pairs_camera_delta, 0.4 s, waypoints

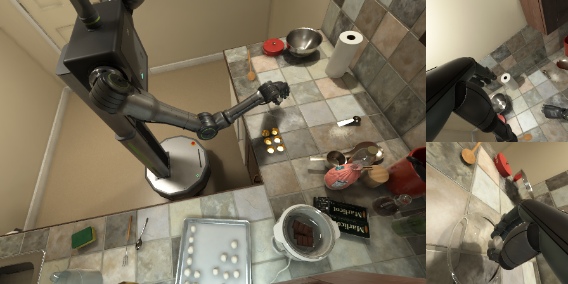R 365 -233 1149, 49 44 75, 21 -90 39, 20, tips 19 37 147, 25 72 148, 5 78 150, -15 71 145, -33 73 130. L 179 -647 557, 12 49 87, -98 20 3, 114, tips 18 13 147, 25 -124 148, 5 -124 149, -15 -125 145, -33 -123 122. Camera 992, -13 -49 -86

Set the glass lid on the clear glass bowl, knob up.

R: position x=-16 y=+50 z=-90 rotation rx=+1.5 ry=+5.1 rz=+9.3 grip=-15 thumb thumb_x=+0 thumb_y=+25 thumb_z=-9 index index_x=-1 index_y=-11 index_z=-4 middle middle_x=+1 middle_y=-12 middle_z=-5 ring ring_x=+0 ring_y=+1 ring_z=+0 little little_x=+1 little_y=+1 little_z=+0 | L: position x=-2 y=+1 z=-1 rotation rx=+0.0 ry=+0.2 rz=-0.1
